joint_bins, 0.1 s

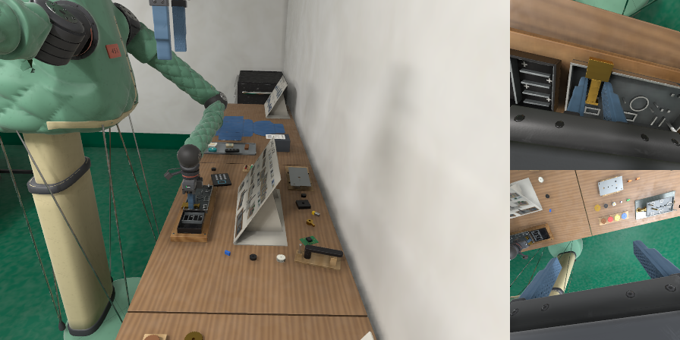R joints 51 102 -29 123 -71 104 -152, 469 -589 688, 0 0 -100, 0 -100 0, 110. L joints 46 29 -102 120 -140 84 99, 374 -23 45, 0 0 -100, 0 100 0, 23. Torso joints 933. Base. Camera 603 -1183 745, 1 91 -42, 100 0 3

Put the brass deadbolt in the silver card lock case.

128 128 128 128 128 128 128 255 130 131 129 131 130 129 127 51 128 128 128 128
